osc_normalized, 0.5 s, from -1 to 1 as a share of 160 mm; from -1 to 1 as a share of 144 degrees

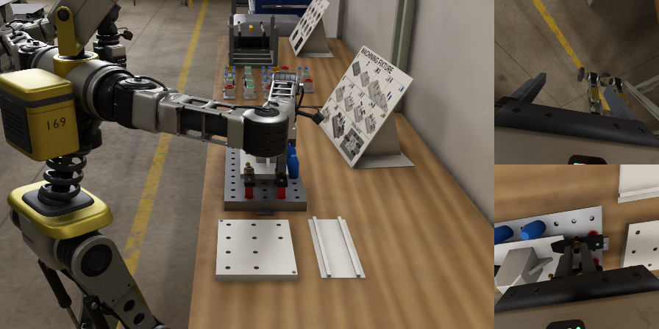R 388 -337 96, 0 0 -100, -62 -78 0, 16. L 322 321 181, 0 0 -100, 0 -100 0, 110. Base. Camera -603 -1215 690, 64 65 -41, 72 -70 2

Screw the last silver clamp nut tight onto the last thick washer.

[0.000, 0.000, 0.000, 0.000, 0.000, -0.433, 1.00, 0.000, 0.000, 0.000, 0.000, 0.000, 0.000, -1.00, 0.000, 0.000, 0.000]
